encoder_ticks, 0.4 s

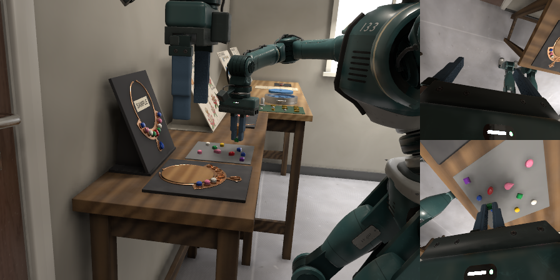R joints 86 49 -97 115 83 -82 -8, 401 -188 58, -1 -1 -100, 96 -27 0, 11. L joints -21 116 27 95 115 -91 17, 412 435 264, 0 0 -100, 0 -100 0, 110. Torso joints 354. Base. Camera 309 927 349, 15 -95 -26, -99 -17 4
3023,2607,943,3360,2993,1110,1961,11,1806,3372,2353,3133,3352,1015,2236,110,354,0,0,2048

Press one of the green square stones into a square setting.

3012,2405,971,3275,3000,1084,2077,7,1806,3372,2353,3134,3352,1015,2236,110,354,0,0,2048
